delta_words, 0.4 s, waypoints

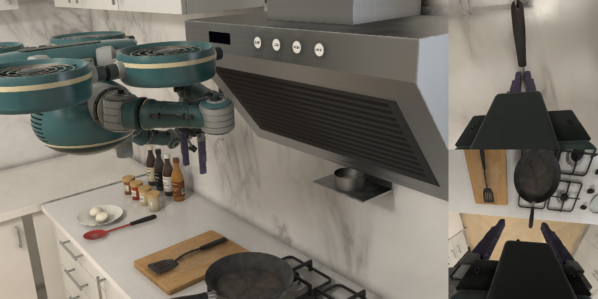R -114 522 1403, 0 100 0, 58 0 -82, 80. L -44 520 1954, 80 -23 56, 57 -1 -82, 8. Camera 1000, -2 32 95, 100 5 0

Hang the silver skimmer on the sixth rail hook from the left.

R down 1 L right 3 up 2 away 2 tipaway 1 ccw 1 tipright 2 close 8
